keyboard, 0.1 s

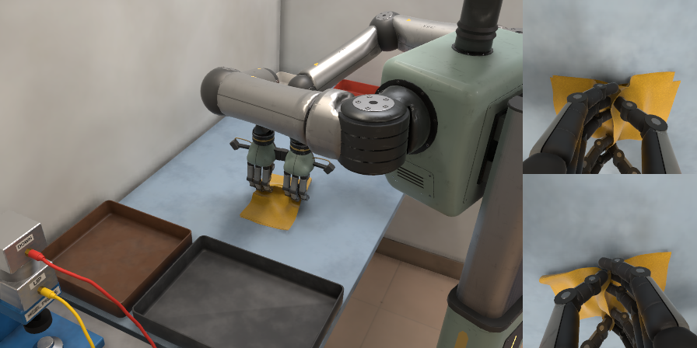R 101 890 1201, -1 100 0, -44 -1 -90, 0, tips 0 -12 145, 23 -6 144, 0 6 147, -23 -2 146. L 5 890 1246, 0 100 -1, 44 1 90, 2, tips 0 14 145, 23 3 145, 0 -5 146, -23 0 145. Base. Camera 933, 0 56 83, 100 0 0

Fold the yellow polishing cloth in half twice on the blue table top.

R> r4 x1 L> r5 x2
